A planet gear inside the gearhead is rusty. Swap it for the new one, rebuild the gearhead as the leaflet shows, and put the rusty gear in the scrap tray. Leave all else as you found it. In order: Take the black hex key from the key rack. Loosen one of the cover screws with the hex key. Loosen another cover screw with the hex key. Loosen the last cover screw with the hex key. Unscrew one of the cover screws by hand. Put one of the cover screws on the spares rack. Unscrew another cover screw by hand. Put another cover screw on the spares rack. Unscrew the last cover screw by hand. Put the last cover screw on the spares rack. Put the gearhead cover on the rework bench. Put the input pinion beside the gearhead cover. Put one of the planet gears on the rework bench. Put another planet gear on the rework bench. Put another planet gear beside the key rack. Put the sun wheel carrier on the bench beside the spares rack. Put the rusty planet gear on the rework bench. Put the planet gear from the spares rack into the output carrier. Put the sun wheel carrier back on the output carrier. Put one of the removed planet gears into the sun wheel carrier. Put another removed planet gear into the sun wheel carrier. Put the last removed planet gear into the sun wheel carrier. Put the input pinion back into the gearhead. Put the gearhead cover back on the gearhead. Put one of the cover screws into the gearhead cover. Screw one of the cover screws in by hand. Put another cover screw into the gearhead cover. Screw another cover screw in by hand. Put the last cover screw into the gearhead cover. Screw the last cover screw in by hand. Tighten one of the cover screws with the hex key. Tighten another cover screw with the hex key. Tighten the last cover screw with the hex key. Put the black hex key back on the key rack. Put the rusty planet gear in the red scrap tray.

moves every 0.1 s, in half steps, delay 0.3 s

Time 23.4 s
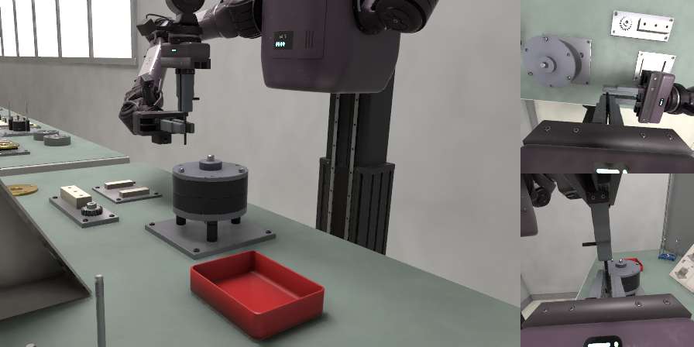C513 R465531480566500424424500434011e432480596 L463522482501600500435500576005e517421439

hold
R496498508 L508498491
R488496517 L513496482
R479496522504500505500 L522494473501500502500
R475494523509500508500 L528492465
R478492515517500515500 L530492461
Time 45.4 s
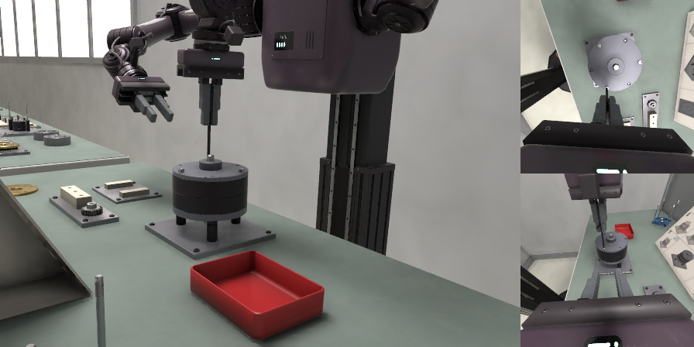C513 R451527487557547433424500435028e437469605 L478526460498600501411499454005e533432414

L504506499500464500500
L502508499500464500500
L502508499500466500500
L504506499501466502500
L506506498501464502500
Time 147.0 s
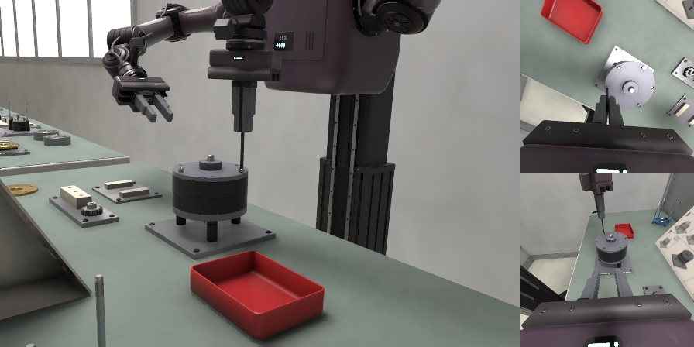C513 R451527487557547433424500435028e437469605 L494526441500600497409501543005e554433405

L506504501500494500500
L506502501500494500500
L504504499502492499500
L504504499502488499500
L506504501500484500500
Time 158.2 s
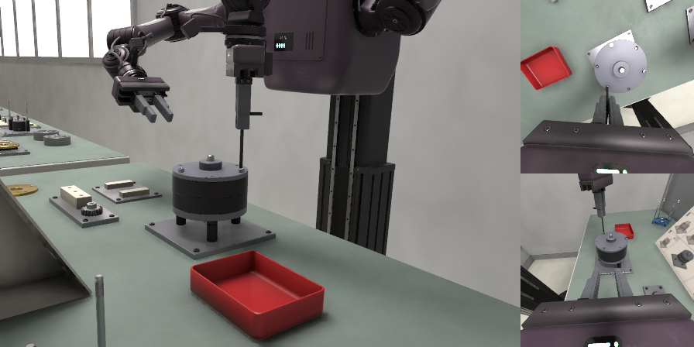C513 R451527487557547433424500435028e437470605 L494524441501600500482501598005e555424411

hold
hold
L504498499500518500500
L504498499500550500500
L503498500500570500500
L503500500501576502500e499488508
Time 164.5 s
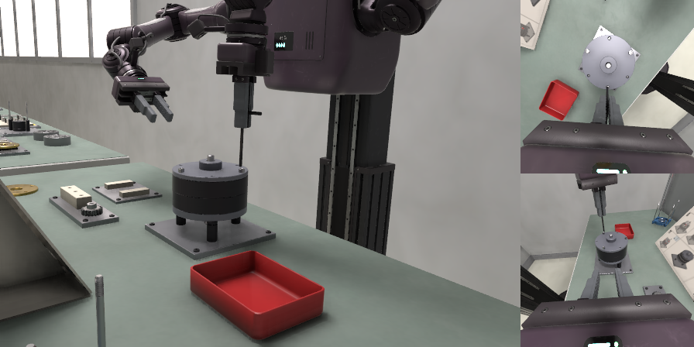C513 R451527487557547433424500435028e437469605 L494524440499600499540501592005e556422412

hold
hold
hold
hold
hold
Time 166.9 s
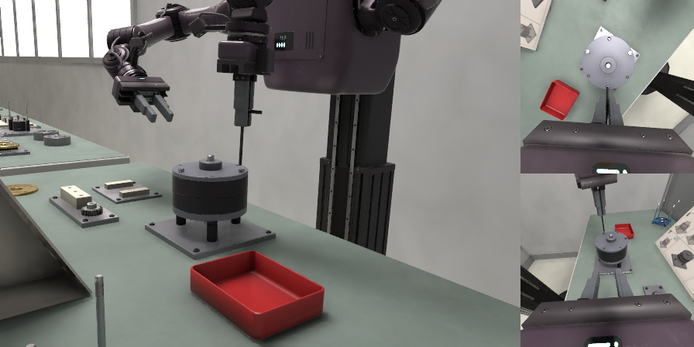C513 R451527487557547433424500435028e437469605 L494523441498600499540502592005e556421412

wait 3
L503500500
L503502500
L503504500
L503504500
L503504500
L504504499
L504504499
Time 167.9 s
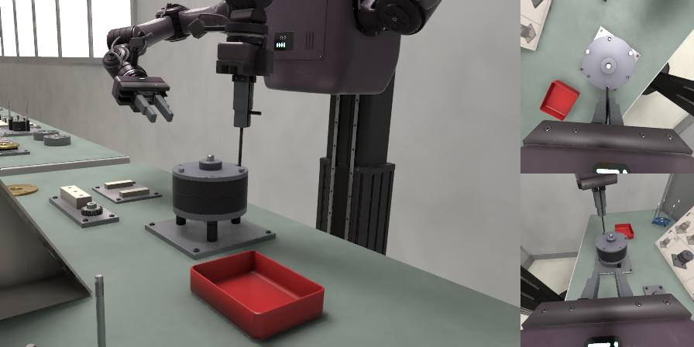C513 R451527487557547433424500435028e437469605 L493524441498600499540502592005e556422412

L503504500
L503504500
hold
hold
hold
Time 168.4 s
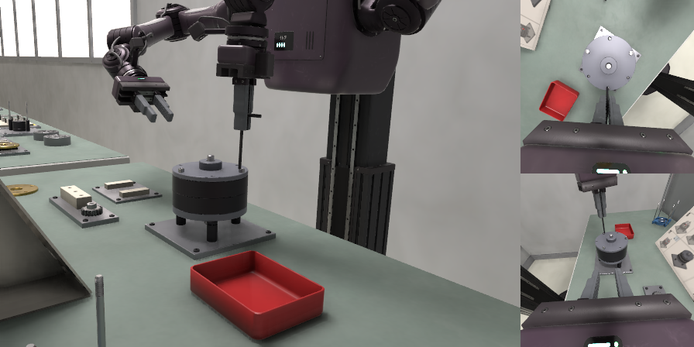C513 R451527487557547433424500435028e437469605 L493525440498600498540502592005e555422412

hold
hold
L503502500
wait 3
L503498500
L503494500
L503492500
L503492500
L503494500
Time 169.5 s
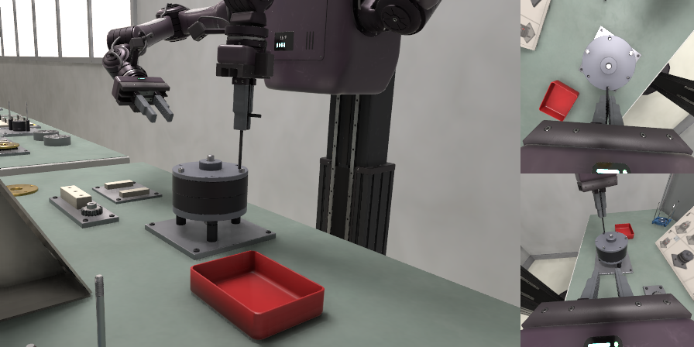C513 R451527487557547433424500435028e437469605 L493525440498600498540502592005e555422412

L503496500
hold
hold
L504500499501484502500
L504500499501456502500
L503498500500438500500
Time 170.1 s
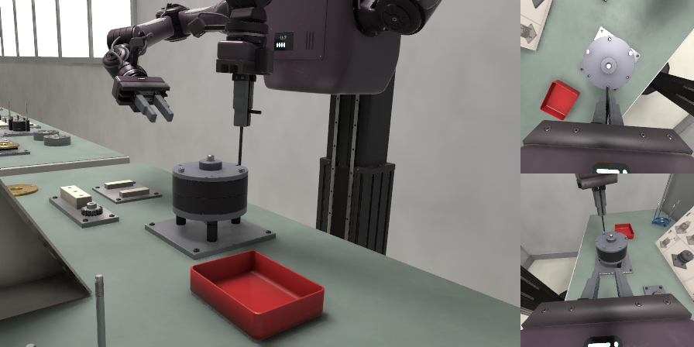C513 R451527487557547433424500435028e437469605 L493523441498600498540502592005e556422412

L504498499500434500500
L504500499500448500500e494502499
L503500500500474500500
hold
hold
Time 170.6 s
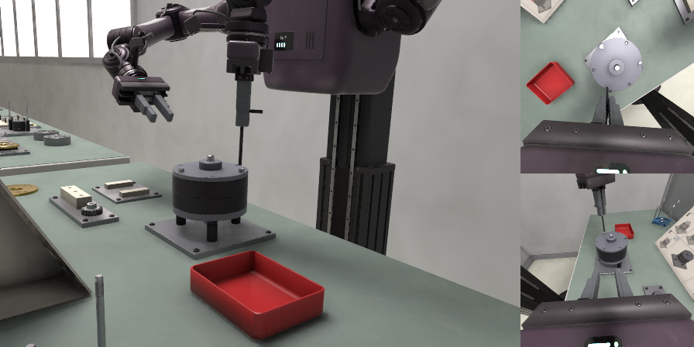C513 R451527487557547433424500435028e437469605 L494523440498600498500502600005e556424410

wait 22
L504500502
L504502502
L503504500
hold
L503504500
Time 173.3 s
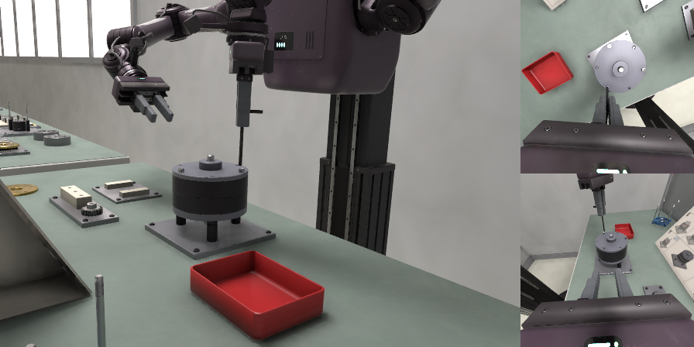C513 R451527487557547433424500435028e437469605 L494524440499600498489502599005e556423411

L503504500
L503504500
L503504500
hold
hold
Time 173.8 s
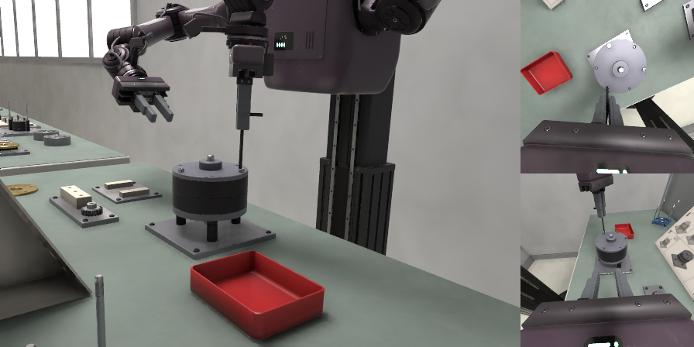C513 R451527487557547433424500435028e437469605 L494525441499600498489502599005e555424410

hold
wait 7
L503498500
L503494500
L503492500
L504492499
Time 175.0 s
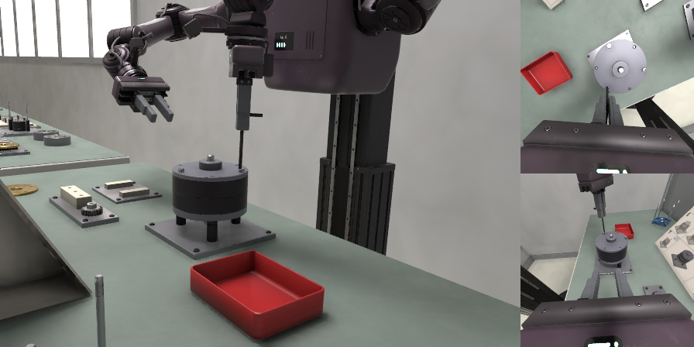C513 R451527487557547433424500435028e437469605 L494525441499600498489502599005e555424410

L504494499
L503496500
hold
hold
L503500500500518500500
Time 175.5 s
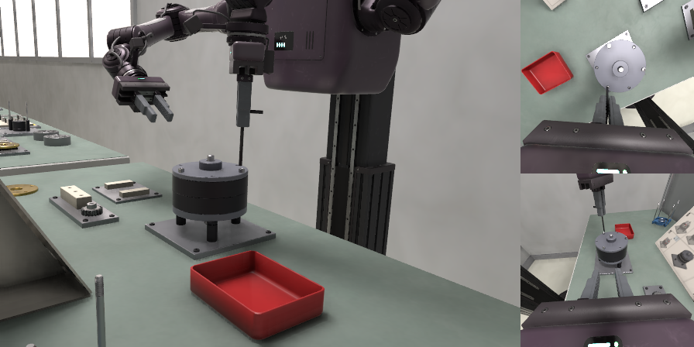C513 R451527487557547433424500435028e437469605 L494524441499600498489502599005e556424411

L503500500500550500500
L503498500500570500500
L503498500500576500500e502488509
L503500500500560500500
L503500500500528500500
L503498500
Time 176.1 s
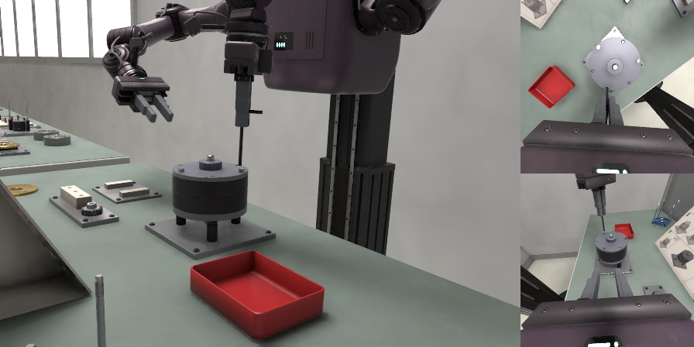C513 R451527487557547433424500435028e437469605 L493524441498600499520502598005e556423411

hold
hold
hold
hold
hold
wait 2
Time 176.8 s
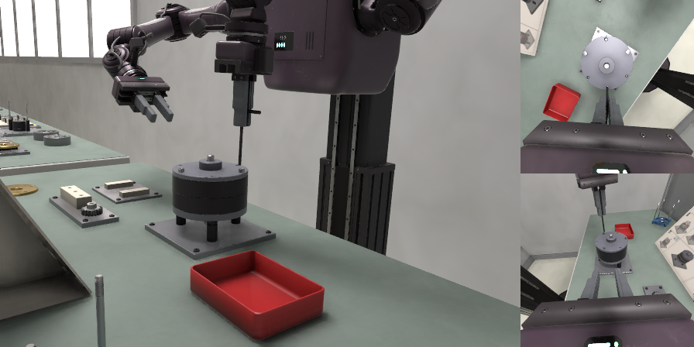C513 R451527487557547433424500435028e437469605 L493524441498600499546502589005e556421412

L504500499
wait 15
L503500500
L503502500
L503504500
L502504499
L502504499
L503504500
hold
L503502500
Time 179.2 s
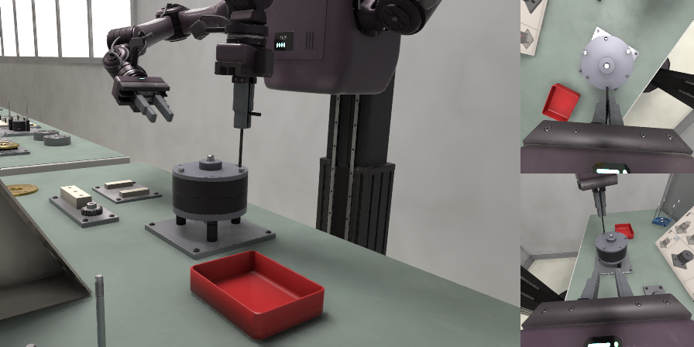C513 R451527487557547433424500435028e437469605 L493524440498600499546502589005e556422412

L503504500
hold
hold
hold
hold
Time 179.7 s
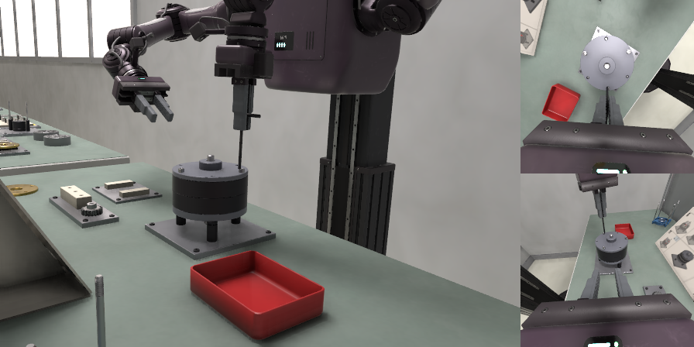C513 R451527487557547433424500435028e437469605 L493525441498600499546502589005e555422412

hold
hold
L503502500
hold
hold
L503504500
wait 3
L503500500
hold
L504498499501494502500
L504496499501488502500
L504496502500478500500
L504498502500470500500
L501498502500466500500
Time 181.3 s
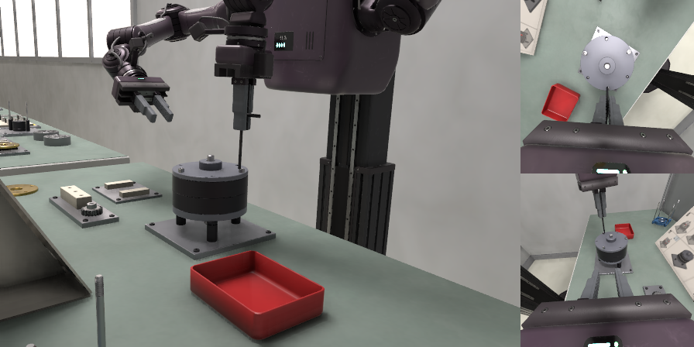C513 R451527487557547433424500435028e437469605 L493525440498600499544502590005e556422412

L501498502500464500500
L504500502500466500500
L506500501501466502500
L503500500503466500500
L501500502502466499500e493500501
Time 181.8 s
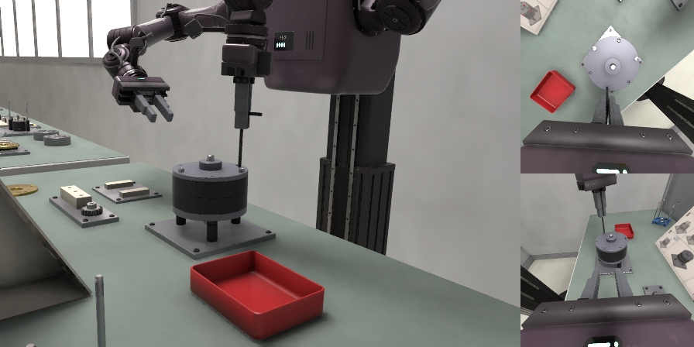C513 R451527487557547433424500435028e437469605 L493524441499600499518501598005e556424411

L502500503500466500500
L502498503500466500500
L502498503500466500500
L503500500500464500500
L503500500502464499500
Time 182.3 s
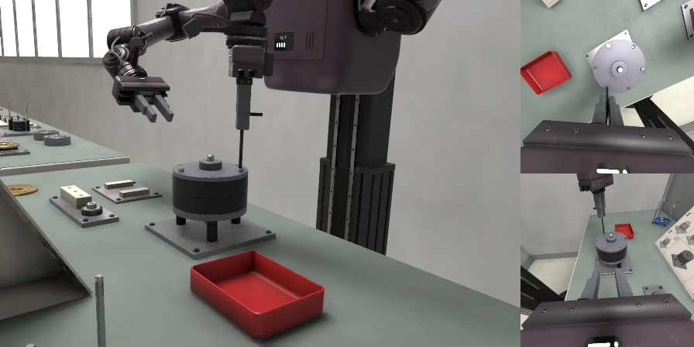C513 R451527487557547433424500435028e437469605 L493525441499600499485500599005e555425410

L504498499503466500500
L504498499501466502500
L504500502500466500500
L502500503500474500500e493498503
L501500502500482500500
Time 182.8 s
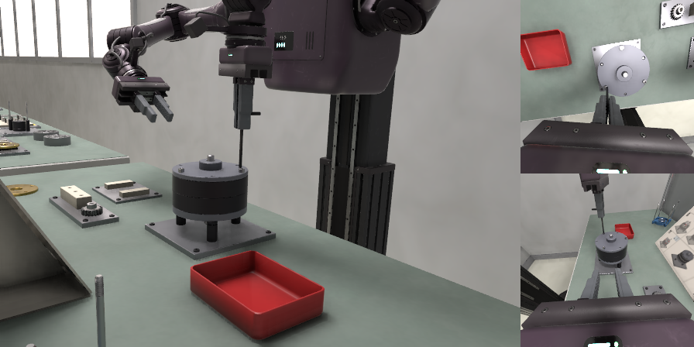C513 R451527487557547433424500435028e437469605 L493525441499600500453499588005e555427409

L503498500500490500500
hold
hold
hold
L504500499
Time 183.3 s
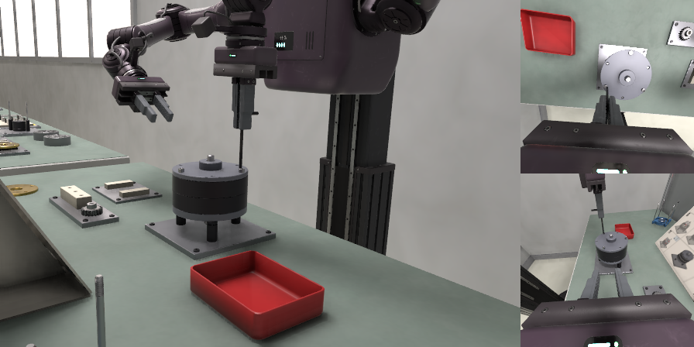C513 R451527487557547433424500435028e437469605 L493525442499600500435499576005e555427409

L506500498
L506500495
L506500495
hold
hold
hold
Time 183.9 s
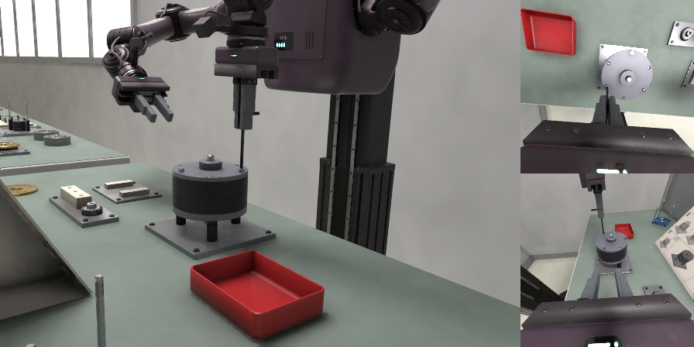C513 R451527487557547433424500435028e437469605 L494525441499600500435499576005e556427408

hold
L503502500
L503504500
L503504500
hold
L503502500
L503502500
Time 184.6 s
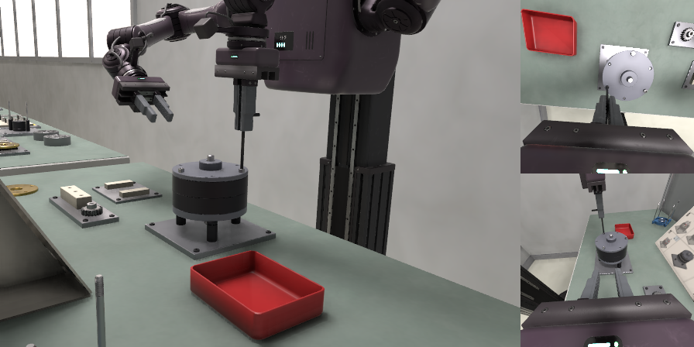C513 R451527487557547433424500435028e437469605 L494525441499600500435499576005e556427408

L503502500
L504502502500496500500
L504502502500488500500
L503502500502482499500
L503504500502482499500
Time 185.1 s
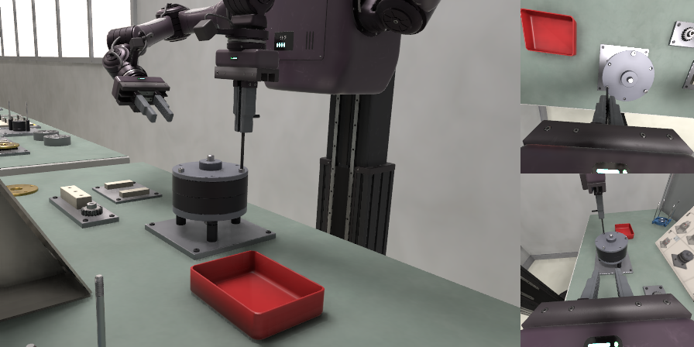C513 R451527487557547433424500435028e437469605 L494526441499600500435500576005e556428408

L504504499501482502500
L504502499501482502500
L503502500502482499500
L503504500502480499500
L503504500500480500500
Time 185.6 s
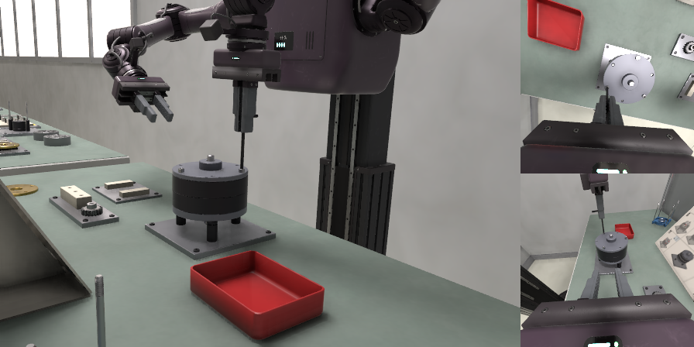C513 R451527487557547433424500435028e437469605 L494526441499600500424499565005e556429408

L503502500500482500500
L503502500500482500500
L503504500500482500500
L503504500500482500500
L503502500500480500500
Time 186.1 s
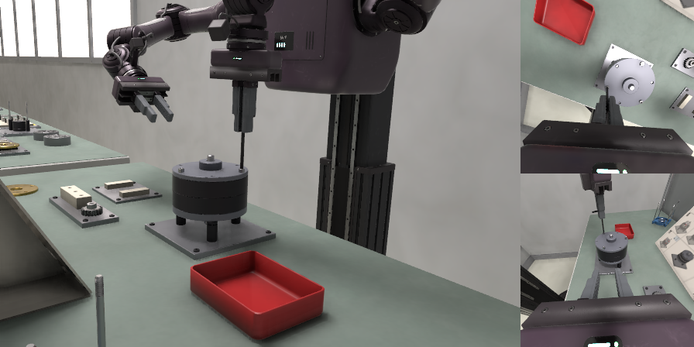C513 R451527487557547433424500435028e437469605 L494526441499600500414499550005e555430407

L504502499501480502500
L503502498503482500500
L502502499502482499500
L503504500500480500500
L504502502498482501500
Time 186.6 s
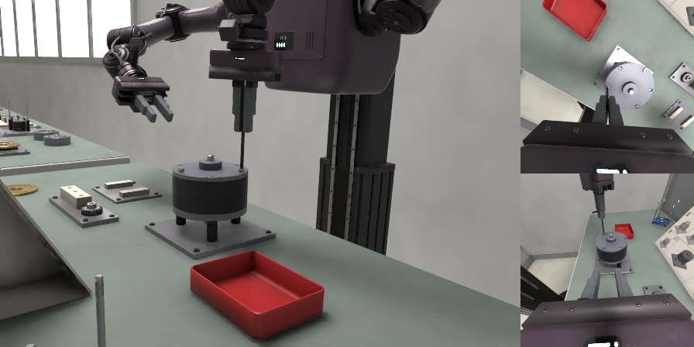C513 R451527487557547433424500435028e437469605 L494526441499600500406499534005e556431406

L503502500500482500500
L502504499502482499500
L503504500500480500500
L503502500500480500500
L503502500500482500500
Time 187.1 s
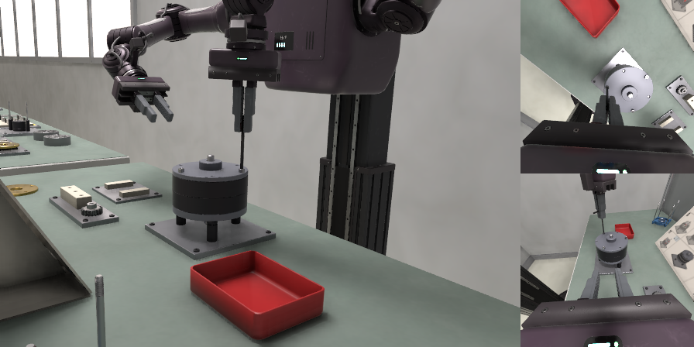C513 R451527487557547433424500435028e437469605 L494526441500600500402499518005e555431406

L504504499501482502500
L504504499501482502500
L503502500500480500500
L503502500500480500500
L503504500500482500500
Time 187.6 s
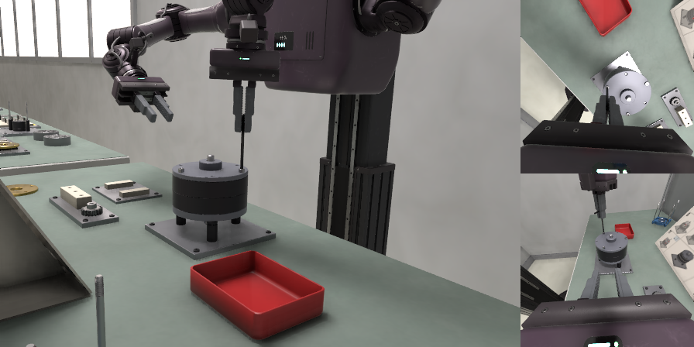C513 R451527487557547433424500435028e437469605 L494526441499600500400499502005e555432405

L503504500500482500500
L503504500500482500500
L502502499502482499500
L502502499502482499500
L503502500500482500500
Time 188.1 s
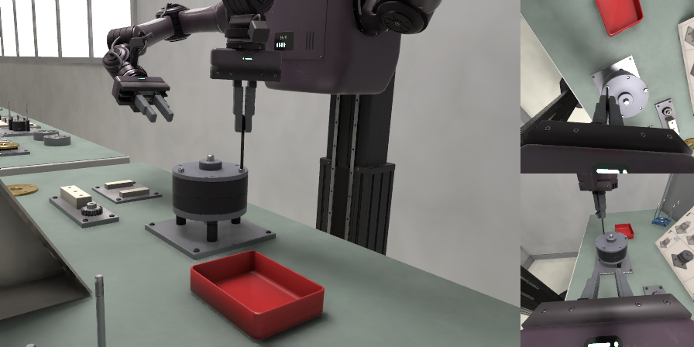C513 R451527487557547433424500435028e437469605 L494526441499600500401499485005e555433405

L506504501500480503500
L504504499501480502500
L503504500500486500500
hold
L503504500500498500500
